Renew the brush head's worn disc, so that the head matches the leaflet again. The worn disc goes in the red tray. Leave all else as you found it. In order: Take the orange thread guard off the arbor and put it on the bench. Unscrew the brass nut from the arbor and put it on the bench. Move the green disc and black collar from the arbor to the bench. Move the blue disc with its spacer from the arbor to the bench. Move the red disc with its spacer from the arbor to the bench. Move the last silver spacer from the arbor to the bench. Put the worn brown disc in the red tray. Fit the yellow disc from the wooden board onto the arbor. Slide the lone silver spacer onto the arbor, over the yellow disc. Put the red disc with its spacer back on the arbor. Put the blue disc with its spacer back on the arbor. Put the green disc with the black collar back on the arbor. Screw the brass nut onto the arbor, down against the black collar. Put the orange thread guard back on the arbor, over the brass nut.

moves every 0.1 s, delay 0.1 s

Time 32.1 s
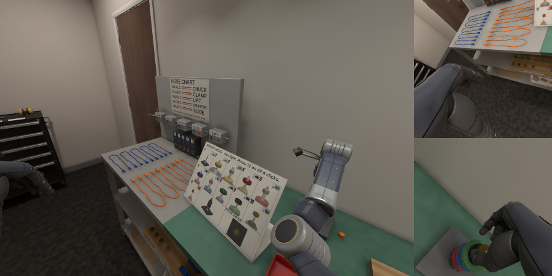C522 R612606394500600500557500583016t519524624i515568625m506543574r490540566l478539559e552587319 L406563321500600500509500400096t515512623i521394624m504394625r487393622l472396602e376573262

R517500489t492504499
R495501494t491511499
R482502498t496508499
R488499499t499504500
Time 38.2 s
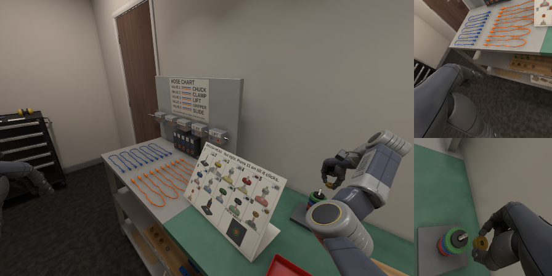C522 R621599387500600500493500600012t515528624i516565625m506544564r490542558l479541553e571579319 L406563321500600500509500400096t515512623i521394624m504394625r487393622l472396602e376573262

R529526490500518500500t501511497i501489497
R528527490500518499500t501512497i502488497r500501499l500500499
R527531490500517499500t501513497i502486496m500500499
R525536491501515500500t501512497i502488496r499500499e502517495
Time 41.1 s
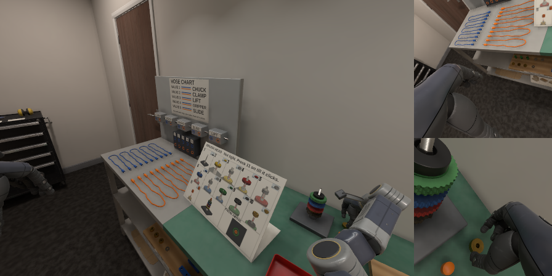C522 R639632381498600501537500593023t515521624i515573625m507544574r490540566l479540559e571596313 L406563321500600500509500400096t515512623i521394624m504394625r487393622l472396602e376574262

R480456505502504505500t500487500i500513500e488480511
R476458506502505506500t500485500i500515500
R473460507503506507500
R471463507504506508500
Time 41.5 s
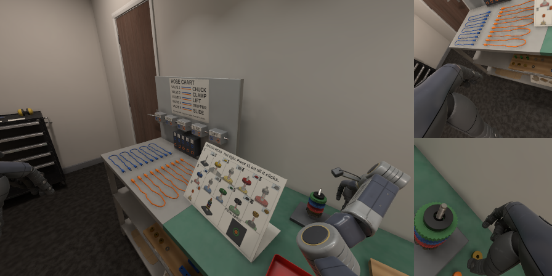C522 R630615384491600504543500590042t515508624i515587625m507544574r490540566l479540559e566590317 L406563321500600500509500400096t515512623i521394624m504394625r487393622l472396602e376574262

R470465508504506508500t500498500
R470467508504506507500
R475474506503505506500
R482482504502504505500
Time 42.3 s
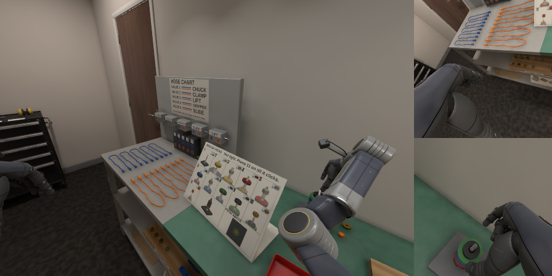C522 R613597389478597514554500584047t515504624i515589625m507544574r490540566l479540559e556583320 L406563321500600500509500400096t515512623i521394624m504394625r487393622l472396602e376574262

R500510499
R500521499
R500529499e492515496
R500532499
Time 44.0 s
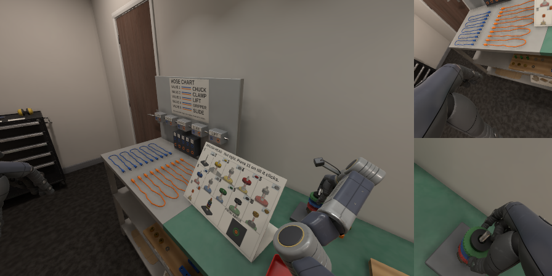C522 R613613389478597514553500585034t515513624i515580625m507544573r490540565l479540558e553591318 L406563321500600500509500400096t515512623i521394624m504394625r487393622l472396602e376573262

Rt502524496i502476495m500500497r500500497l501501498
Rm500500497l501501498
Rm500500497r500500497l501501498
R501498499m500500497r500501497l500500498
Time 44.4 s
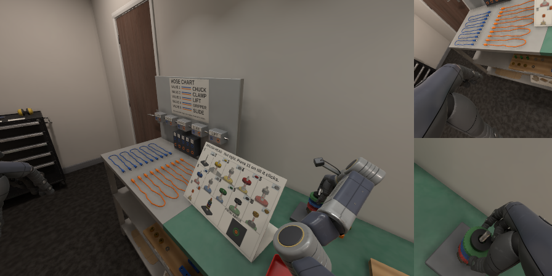C522 R613613389478597514553500585033t515514624i515579625m507544568r490540561l479541555e553591318 L406563321500600500509500400096t515512623i521394624m504394625r487393622l472396602e376573262

R500493499
R500486499m500500497r500501497l500500498
R500476498
R501469498
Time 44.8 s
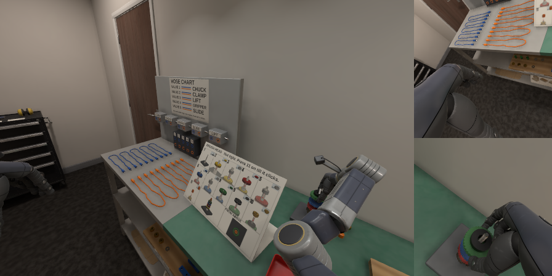C522 R613609389478597513553500585033t515514624i515579625m507544565r490541557l479541552e554589319 L406563321500600500509500400096t515512623i521394624m504394625r487393622l472396602e376573262

R501471499m500501498r500501499l500501499
R500478499
R500488499
R500496499
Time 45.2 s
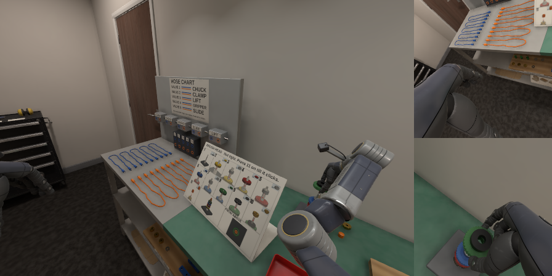C522 R613599389478597514554500584033t515514624i515579625m507545563r490542556l478542551e555584320 L406563321500600500509500400096t515512623i521394624m504394625r487393622l472396602e376574262

hold
hold
R503489496
R508482492
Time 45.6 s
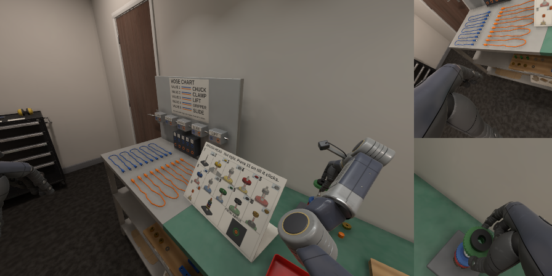C522 R613597389478597514553500585033t515514624i515579625m507545563r490542556l478542551e556582320 L406563321500600500509500400096t515512623i521394624m504394625r487393622l472396602e376573262

R519489484
R528503477e514498499
R534516473
R536525472
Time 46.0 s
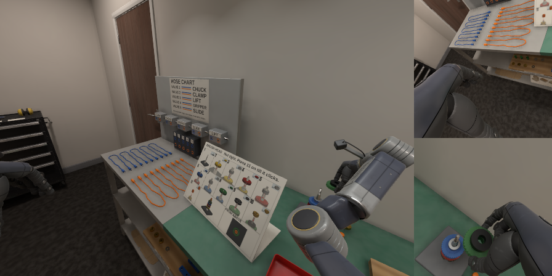C522 R625597380478597514553500585033t515514624i515579625m507545563r490542556l478542551e562582320 L406563321500600500509500400096t515512623i521394624m504394625r487393622l472396602e376574262

R536531472500501500500
R533533473
R530536475
R528540477
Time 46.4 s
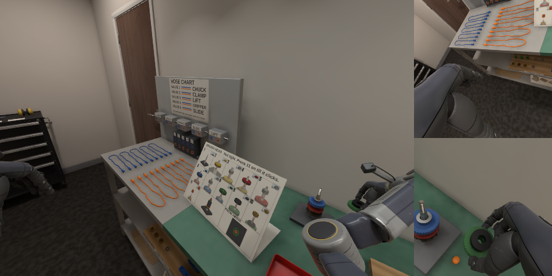C522 R638610370478597514554500584033t515514624i515579625m507545563r490542556l478542551e569587317 L406563321500600500509500400096t515512623i521394624m504394625r487393622l472396602e376574262

R523544481
R518546485e508518490
R512545490e504516492
R506540494
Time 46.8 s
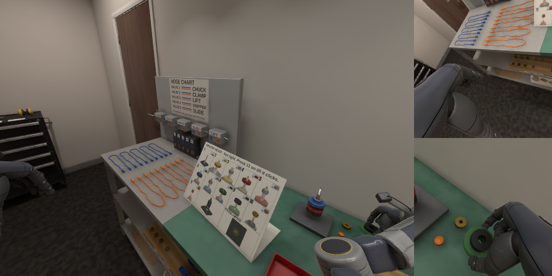C522 R648633362478597514554500584033t515514624i515579625m507545563r490542556l478542551e575597312 L406563321500600500509500400096t515512623i521394624m504394625r487393622l472396602e376573262

R502528496
R500517498t501518497i502482497r500501500
R500507499t500506500i500494500
Rt500499500i500501500r500499500
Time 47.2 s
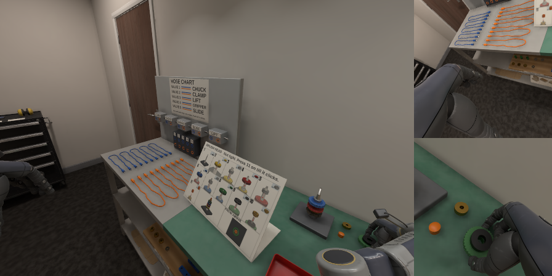C522 R648642362478597514554500584034t515513624i515579625m507545563r490543556l478542551e575601310 L406563321500600500509500400096t515512623i521394624m504394625r487393622l472396602e376573262

Rt500498500i500502500r500499500
Rt500497500i500503500
Rt500496500i500504500
Rt500494500i500506500m500499505r500500503l500499501
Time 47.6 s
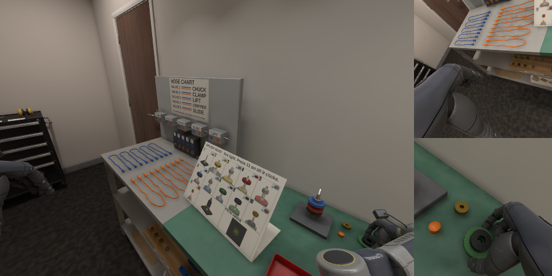C522 R649642362478597514554500584039t515510624i515583625m507545563r491542556l478542551e575601310 L406563321500600500509500400096t515512623i521394624m504394625r487393622l472396602e376573262

Rt500496500i500504500m500499506r500499504l501498505
Rm500500506r500499508l500499504
Rm500500506l500499503
Rm500500505l500500502
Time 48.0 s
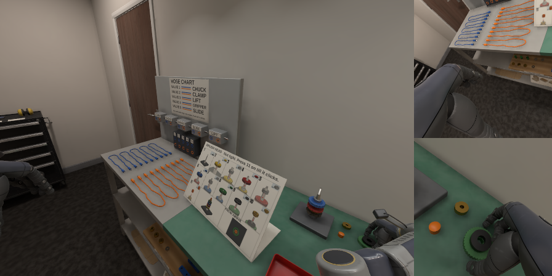C522 R648642362478597514554500584045t515506624i515587625m507544570r491540564l478540556e575601310 L406563321500600500509500400096t515512623i521394624m504394625r487393622l472396602e376573262

Rm500499504r499500502
Rl500500502
Rr500500501
Rl500500502
R500498499
R499488500
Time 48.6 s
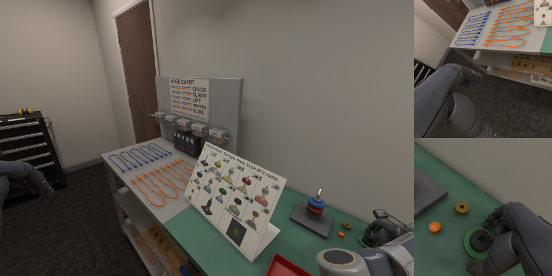C522 R648642362478597514554500584044t515506624i515587625m507543574r490540566l478540559e575601310 L406563321500600500509500400096t515512623i521394624m504394625r487393622l472396602e376573262

R497476502l501499501
R490465506
R484459511t500498500i500502500
R479459515e486481512
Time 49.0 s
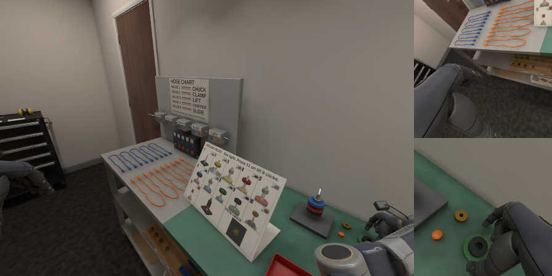C522 R645630364479597514554500584044t515506624i515587625m507543574r490540566l479539560e573597313 L406563321500600500509500400096t515512623i521394624m504394625r487393622l472396602e376573262

R474462518t500499500
R471466521
R470469523
R469471524
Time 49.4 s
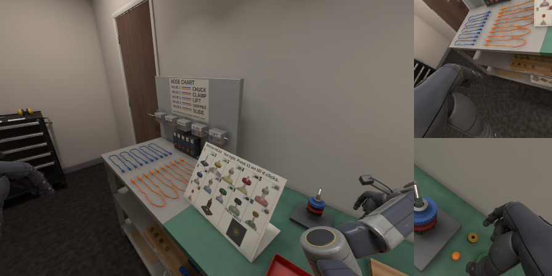C522 R634614373479597514554500584046t515504624i515589625m507543574r490540566l479539560e565590317 L406563321500600500509500400096t515512623i521394624m504394625r487393622l472396602e376574262

R467473525
R467474525
R468475523
R475479518
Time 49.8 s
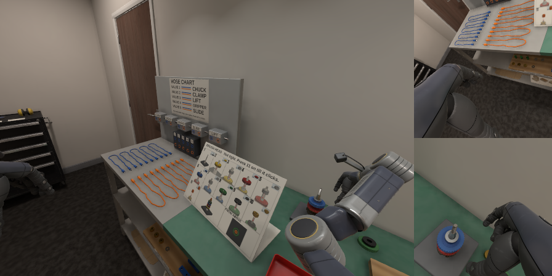C522 R621604383479597514554500584046t515504624i515589625m507543574r490540566l479539560e559586319 L406563321500600500509500400096t515512623i521394624m504394625r487393622l472396602e376574262

R483485513
R491492506
hold
hold
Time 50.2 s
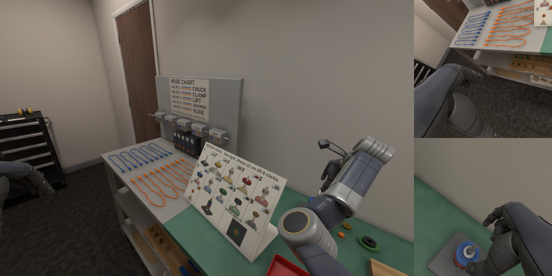C522 R613597389478597514554500584046t515504624i515589625m507543574r490540566l479539560e555582320 L406563321500600500509500400096t515512623i521394624m504394625r487393622l472396602e376574262

hold
R501513499
R500528499e494514497
R500540499
R500544499
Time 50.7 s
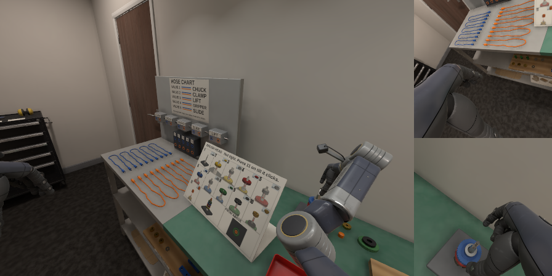C522 R613603390478597514554500584046t515504624i515589625m507543574r490540566l479539560e554586320 L406563321500600500509500400096t515512623i521394624m504394625r487393622l472396602e376574262

R501536499
R501522499
R500510499
hold
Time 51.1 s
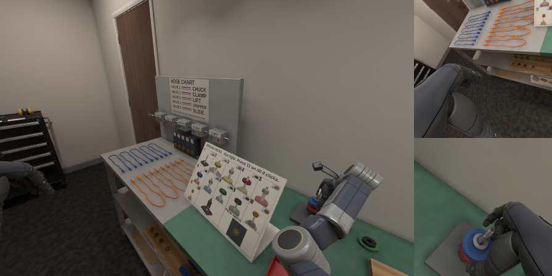C522 R613619389478597514554500584046t515504624i515589625m507543574r490540566l479539560e552595317 L406563321500600500509500400096t515512623i521394624m504394625r487393622l472396602e376574262

hold
Rt500503500i500496500
Rt500511500i500489500
Rt500511500i500489500
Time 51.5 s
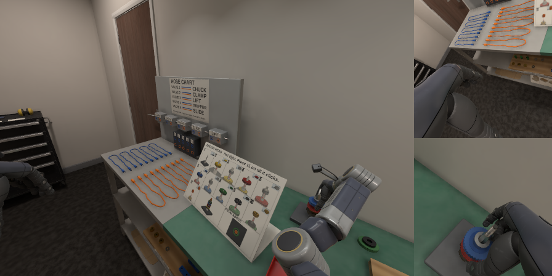C522 R613619390478597514554500584040t515508625i515584626m507543574r490540566l479539560e552595317 L406563321500600500509500400096t515512623i521394624m504394625r487393622l472396602e376574262

Rt500510500i500490500
Rt501501500i501497500
Rt501510499i502488499m500500498r500500498l500501498
Rt501519497i502480496m500500497r500500497l500500497
Rt501523496i502478495m500500497l501500497
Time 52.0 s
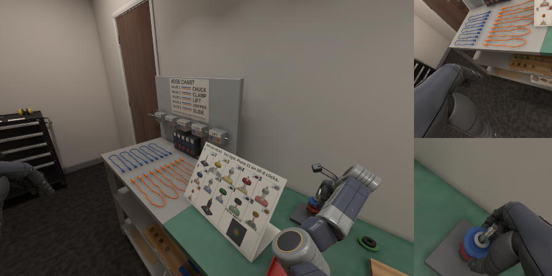C522 R613619390478597514554500584033t515513624i515579626m507543572r490540564l479539558e552595317 L406563321500600500509500400096t515512623i521394624m504394625r487393622l472396602e376574262

Rt501525496i502476495m500500497r500500497l501500497
Rm500500497r500500497
Rm500500497l500500498
Rm500500497r500500497l500500498
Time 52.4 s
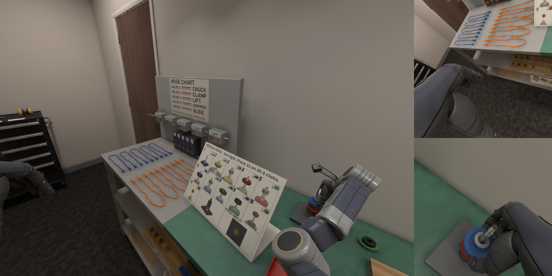C522 R613619390478597514554500584033t515513625i515578625m507543568r491540561l479539555e552595317 L406563321500600500509500400096t515512623i521394624m504394625r487393622l472396602e376574262

hold
R500498499m500500497r500501497l500501498
R500491499
R500481499
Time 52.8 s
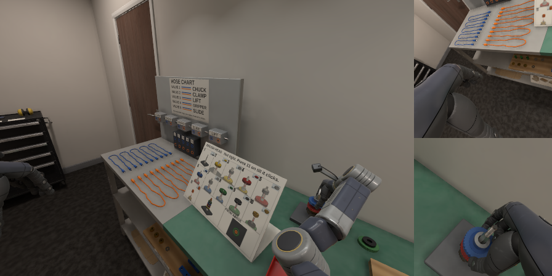C522 R613618390478597514554500584033t515513625i514578625m507543565r491541558l479540553e552594317 L406563321500600500509500400096t515512623i521394624m504394625r487393622l472396602e376574262

R501468498t502525495m500501498r499501499l500501499
R501460498e504477507
R500461498e504476507
R500469498t502524496i503476495m500501499r500501499l500501499
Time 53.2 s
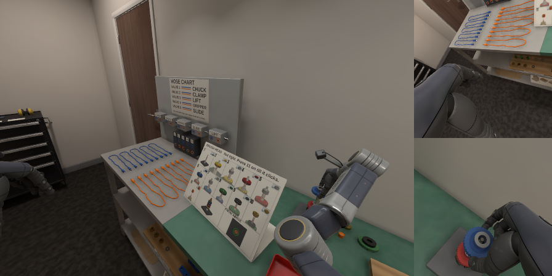C522 R613602390478597514554500584033t515513624i514578625m507544563r490542557l478541552e554585320 L406563321500600500509500400096t515512623i521394624m504394625r487393622l472396602e376573262

R501482499
hold
hold
hold
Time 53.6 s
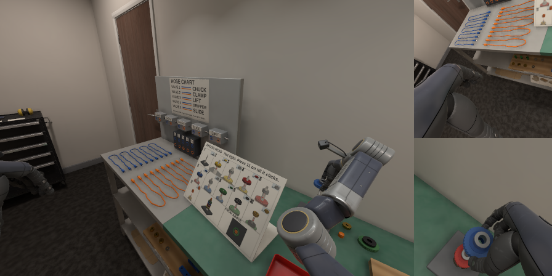C522 R613598390478597514554500584033t515513624i515578625m507545562r490542556l478542551e555582321 L406563321500600500509500400096t515512623i521394624m504394625r487393622l472396602e376573262

hold
hold
R501490496501499500500
R502483491
R505489480500497500500
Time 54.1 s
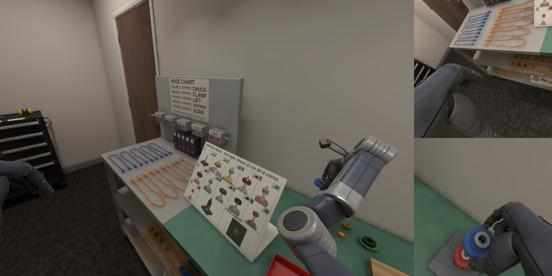C522 R613594388478597514553499585033t515513624i515578625m507545562r490542556l478542551e555581321 L406563321500600500509500400096t515512623i521394624m504394625r487393622l472396602e376573262

R507502470500495500500
R509517463500494501500
R510527460500494501500e501519495
R510533461500494500500
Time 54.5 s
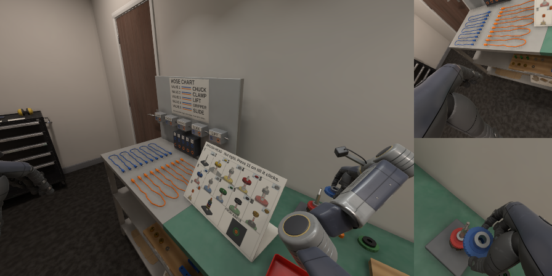C522 R617601373477596513546499589033t515513624i515578625m507545562r490542556l478542551e556587319 L406563321500600500509500400096t515512623i521394624m504394625r487393622l472396602e376573262

R509536464499494500500
R508539467499494500500
R507541470500495500500
R506545475500496501500e500524489
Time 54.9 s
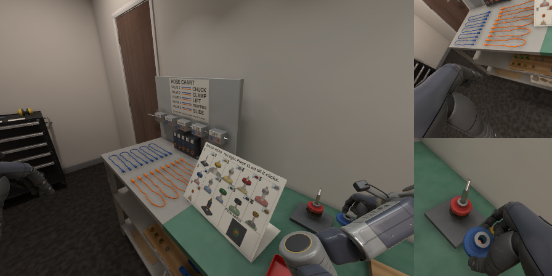C522 R620618358476597511538499592033t515513624i515578625m507545562r490542556l478542551e557599315 L406563321500600500509500400096t515512623i521394624m504394625r487393622l472396602e376574262

R505546481500497501500e498522489
R503543488e497521489
R502538493499499500500e496518490
R500528497e496512492
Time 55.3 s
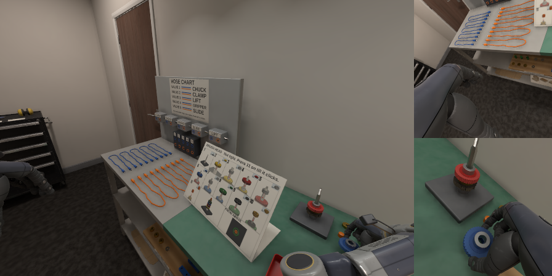C522 R622635353475596510536500593033t515513624i515578625m507545562r490542556l478542551e556606311 L406563321500600500509500400096t515512623i521394624m504394625r487393622l472396602e376573262

R500516498t501518497i502482497e497507495
R500507499t501506500i501494500
Rt500499500i500501500
Rt500498500i500502500
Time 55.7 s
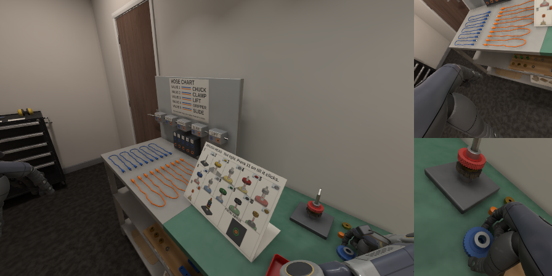C522 R622642352475596509535500594036t515511625i515580626m507545562r490542556l478542551e555610309 L406563321500600500509500400096t515512623i521394624m504394625r487393622l472396602e376573262

Rt500497500i500503500
Rt500496500i500504500
Rt500495500i500506500m500499505r500500503l501498502
R500499499501500500500m500498507r500499504l500499503
Rt500498500m500498508r500500505l501498506
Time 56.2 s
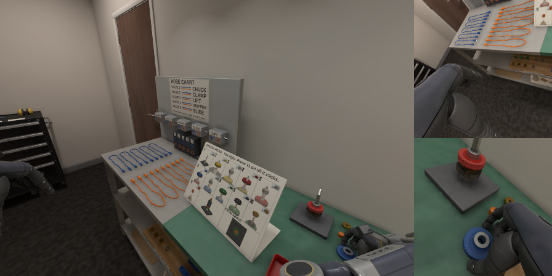C522 R622642353475596509535500594043t515507625i515586626m507544565r490542558l479541552e555610309 L406563321500600500509500400096t515512623i521394624m504394625r487393622l472396602e376573262

R500500499m500500506r500499504l500499504
Rm500501504r500500503
Rt500501500m500501503r500500502l500500502
Rr500500502
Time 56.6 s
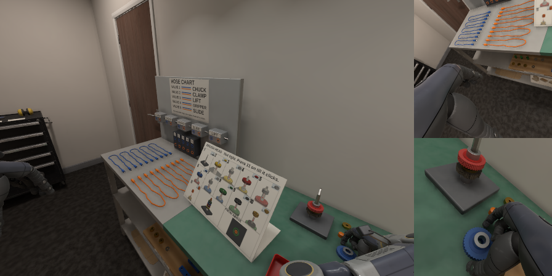C522 R622642352475596510535500594044t515506624i515587625m507544574r490541564l478540558e555610309 L406563321500600500509500400096t515512623i521394624m504394625r487393622l472396602e376573262

Rl500500502
Rr500500502
R500497499r500499501
R500486501r500499501
R499473504500501500500t500498500i500502500r500499501
R497462511500502500500
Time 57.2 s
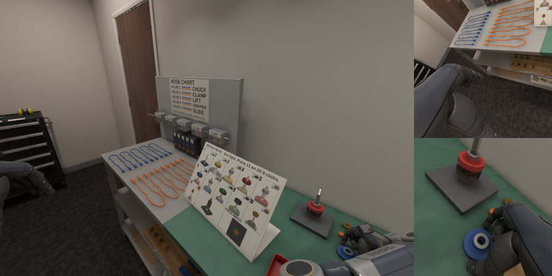C522 R621638353475596510535500594044t515506624i515587625m507544574r490540565l478540559e556608310 L406563321500600500509500400096t515512623i521394624m504394625r487393622l472396602e376573262

R495455519500503500500e498476514
R493456527500505500500e496473514
R492459532500506500500e496474512
R492462535500506500500e496475511
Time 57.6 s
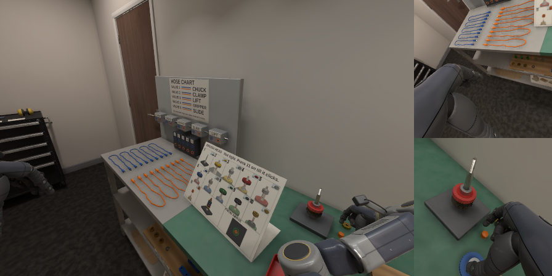C522 R619622361476596511540500592047t515505625i515589626m507544574r490540566l478540559e555600315 L406563321500600500509500400096t515512623i521394624m504394625r487393622l472396602e376574262

R491464538500506500500
R490466540500506500500
R490468539500506499500
R492474531501506499500
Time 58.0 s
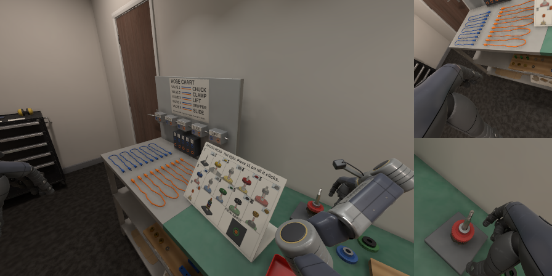C522 R615604381477597512549501587047t515505625i515589625m507544574r490540566l478540559e554586320 L406563321500600500509500400096t515512623i521394624m504394625r487393622l472396602e376573262

R495482522501504500500
R497490511
hold
R500500499
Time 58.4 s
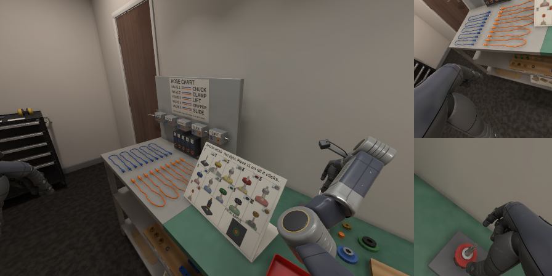C522 R613597389478597514553500585047t515505625i515589625m507544574r490540566l478540559e555582321 L406563321500600500509500400096t515512623i521394624m504394625r487393622l472396602e376573262

hold
hold
hold
R501510499
